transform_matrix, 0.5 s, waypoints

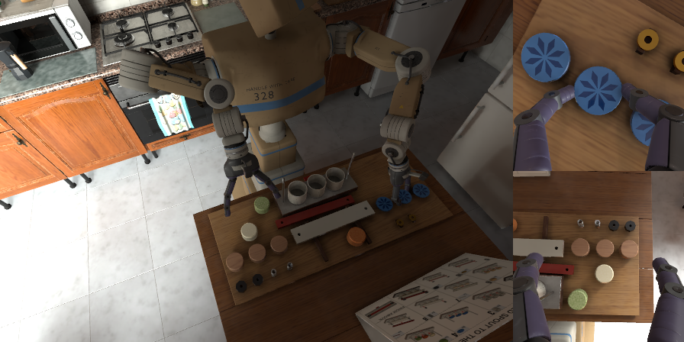R 488 -249 258, 54 0 -84, 0 -100 0, 126, tips 0 -74 146, 0 74 147. L 545 288 29, 34 22 -91, 53 -85 0, 51, tips 0 34 146, 0 -34 146. Base. Camera 868 -324 963, -55 14 -82, 35 94 -7
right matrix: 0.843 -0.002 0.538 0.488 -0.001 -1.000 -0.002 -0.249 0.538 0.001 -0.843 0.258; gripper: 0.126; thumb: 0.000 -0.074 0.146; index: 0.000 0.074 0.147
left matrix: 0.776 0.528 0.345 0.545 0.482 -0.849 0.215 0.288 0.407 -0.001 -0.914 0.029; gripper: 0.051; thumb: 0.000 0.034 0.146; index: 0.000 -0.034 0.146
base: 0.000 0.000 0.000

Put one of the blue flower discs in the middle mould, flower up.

left matrix: 0.797 0.490 0.354 0.545 0.448 -0.872 0.200 0.278 0.406 0.000 -0.914 0.053; gripper: 0.036; thumb: 0.000 0.022 0.144; index: 0.000 -0.017 0.143
